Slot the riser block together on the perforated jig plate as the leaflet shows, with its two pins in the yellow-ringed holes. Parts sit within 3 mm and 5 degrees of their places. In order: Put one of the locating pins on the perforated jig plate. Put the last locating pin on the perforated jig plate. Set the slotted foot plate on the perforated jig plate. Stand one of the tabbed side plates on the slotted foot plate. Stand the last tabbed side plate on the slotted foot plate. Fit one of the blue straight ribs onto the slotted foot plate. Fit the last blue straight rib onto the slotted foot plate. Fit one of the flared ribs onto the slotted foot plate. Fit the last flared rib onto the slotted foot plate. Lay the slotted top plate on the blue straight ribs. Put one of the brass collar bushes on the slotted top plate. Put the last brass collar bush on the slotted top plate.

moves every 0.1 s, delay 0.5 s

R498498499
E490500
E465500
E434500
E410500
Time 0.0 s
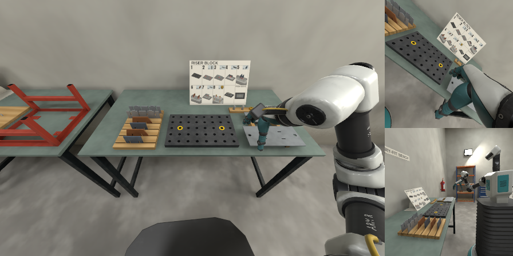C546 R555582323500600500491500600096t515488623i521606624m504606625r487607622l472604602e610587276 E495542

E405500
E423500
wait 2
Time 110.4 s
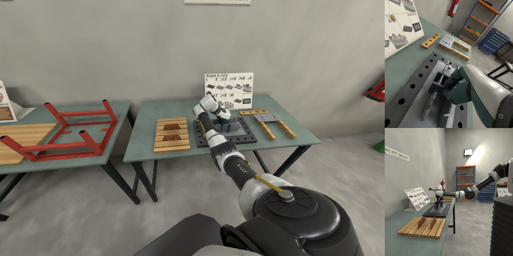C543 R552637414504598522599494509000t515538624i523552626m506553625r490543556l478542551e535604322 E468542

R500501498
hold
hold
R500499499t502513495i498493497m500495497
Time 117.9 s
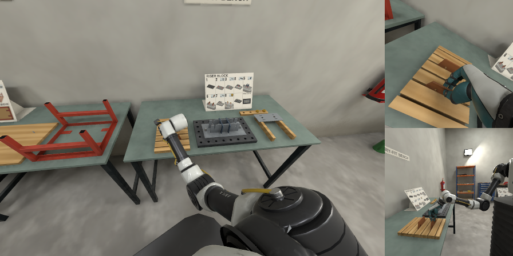C543 R471646390480598498489500599000t515538624i523553625m506553625r490541558l479540553e513622296 E468542

R554479512500522500500
R563493514500526499500
R564496514501528499500
R563497514501528499500
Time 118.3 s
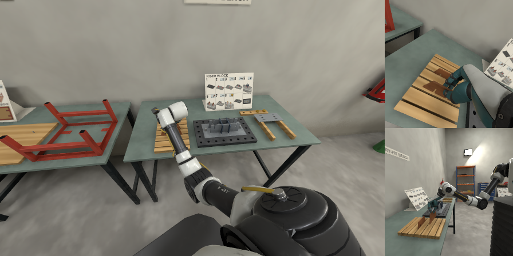C543 R473627390480598498490500600000t515538624i523553625m506553625r490541558l479540553e511617301 E468542

R563497514501528499500
R563497514501527499500
R564497514501527499500
R563497514501527499500
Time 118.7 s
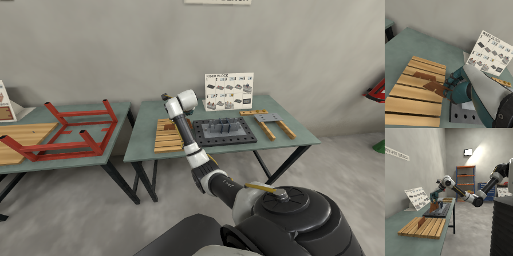C543 R492616395480598504518500598000t515538624i523553625m506553625r490541558l479540553e519616307 E468542

R562497514500528499500
R562497514500528499500
R563496514501528499500
R562497514501527499500
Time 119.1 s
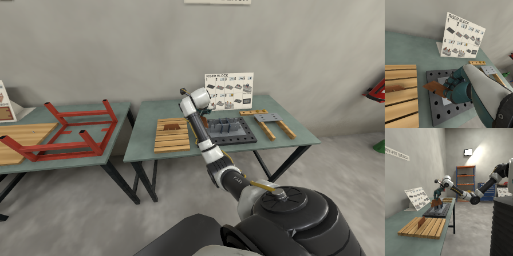C543 R517616402484598512554498584000t515538624i523553625m506553625r490541558l479540553e534615312 E468542

R561496514501527499500
R555498512501524499500
R546501510501520499500
R531508506500514499500
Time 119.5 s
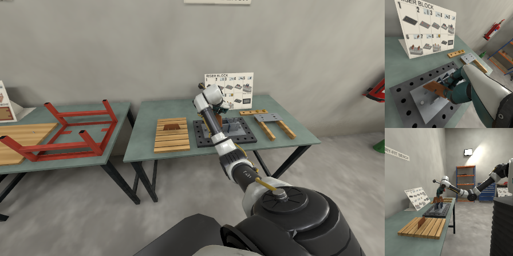C543 R543616409490598518582498558000t515538624i523553625m506553625r490541558l479540553e545609317 E468542

R517513502500508499500
R505510500
hold
R499497498
